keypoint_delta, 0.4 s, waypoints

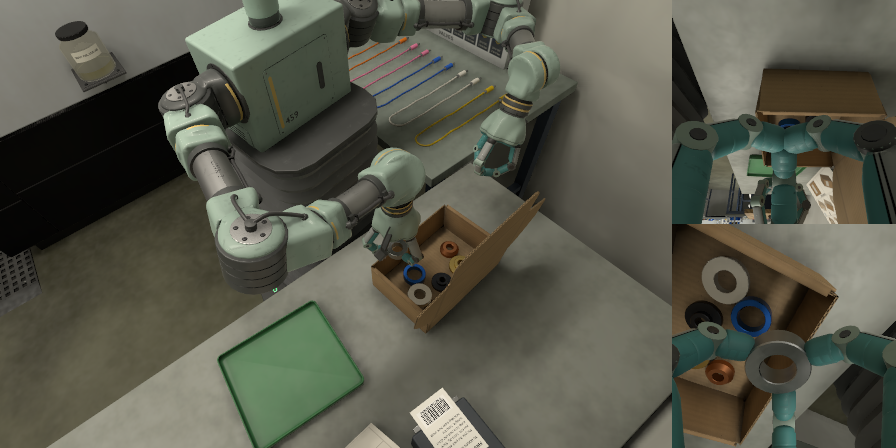R 44 746 468, 0 100 0, -60 0 80, 36, tips 0 -30 135, 21 11 132, -21 12 132. L 255 720 640, -34 88 -33, 92 23 -33, 0, tips 0 7 132, 6 -3 133, -5 -3 133. Base. Camera 869, -9 80 59, 99 12 0

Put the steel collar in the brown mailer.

R582507550494500512508500487t500522488i471487477m527485478 L499500500505501499497499502t500491493i487507489m514508489 B500500500
